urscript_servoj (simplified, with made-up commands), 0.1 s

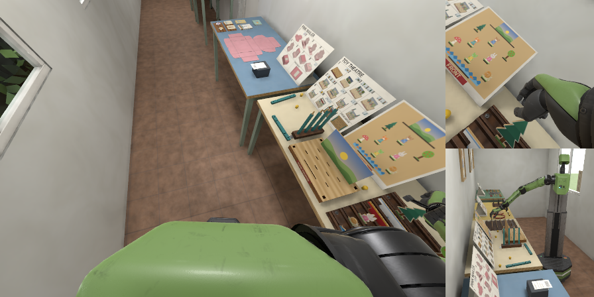R joints -25 66 49 -13 91, 265 -811 950, 9 -34 -93, 53 -78 34, 17, tips 16 43 123, 21 77 126, 4 73 126, -9 33 67. Torso joints 853. Base. Camera 117 1 1592, 51 2 -86, 3 -100 0
servoj([-0.4285, 1.1498, 0.8530, -0.2352, 1.5849])
rq_move(211)
set_thumb([0.016, 0.043, 0.123])
set_index([0.021, 0.077, 0.126])
set_middle([0.004, 0.073, 0.126])
set_ring([-0.009, 0.033, 0.067])
set_torso([0.853])
set_base([0.000, 0.000, 0.0000])

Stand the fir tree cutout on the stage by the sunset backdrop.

servoj([-0.4672, 1.1544, 0.7829, -0.1499, 1.6276])
set_base([0.000, 0.000, 0.0001])
